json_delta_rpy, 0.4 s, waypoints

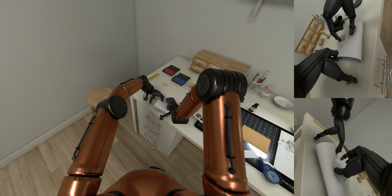R 566 -149 43, 45 3 -89, 89 6 45, 17, tips 12 19 104, 13 60 106, 5 37 63, -8 34 55. L 622 -80 13, 0 2 -100, -18 98 2, 75, tips 13 4 104, 18 -83 106, 3 -83 105, -10 -84 102. Camera 59 -1 670, 67 -2 -74, -2 -100 0

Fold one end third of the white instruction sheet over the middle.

{"right": {"position": {"x": -2.5, "y": 11.0, "z": -2.3}, "rotation": {"roll": -0.3, "pitch": 2.2, "yaw": 32.9}, "grip": 0.22, "thumb": {"thumb_x": 0.1, "thumb_y": -0.9, "thumb_z": 0.5}, "index": {"index_x": -0.1, "index_y": 0.1, "index_z": 0.0}, "middle": {"middle_x": 0.0, "middle_y": -0.1, "middle_z": 0.1}, "ring": {"ring_x": 0.0, "ring_y": -0.1, "ring_z": -0.3}}, "left": {"position": {"x": -1.0, "y": 0.1, "z": -4.6}, "rotation": {"roll": 0.8, "pitch": 0.4, "yaw": 0.0}, "grip": 0.94, "thumb": {"thumb_x": 0.0, "thumb_y": 0.0, "thumb_z": -0.6}, "middle": {"middle_x": -0.1, "middle_y": -0.9, "middle_z": 0.9}, "ring": {"ring_x": 0.0, "ring_y": 0.2, "ring_z": 0.0}}}
